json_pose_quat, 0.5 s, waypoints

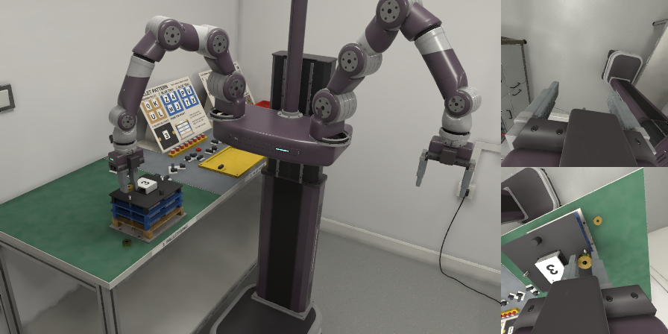R 405 -330 176, 0 0 -100, 98 -20 0, 27. L 174 528 324, 0 0 -100, 0 -100 0, 94. Base. Camera 1266 546 817, -80 -42 -43, -48 88 4
{"right": {"position": [0.405, -0.330, 0.176], "rotation": [0.001, 0.775, 0.632, -0.001], "gripper": 0.027}, "left": {"position": [0.174, 0.528, 0.324], "rotation": [0.001, 1.000, 0.000, -0.001], "gripper": 0.094}, "base": [0.000, 0.000, 0.000]}

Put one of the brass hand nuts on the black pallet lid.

{"right": {"position": [0.405, -0.330, 0.169], "rotation": [0.002, 0.778, 0.629, -0.003], "gripper": 0.000}, "left": {"rotation": [0.000, 1.000, 0.000, 0.000]}}
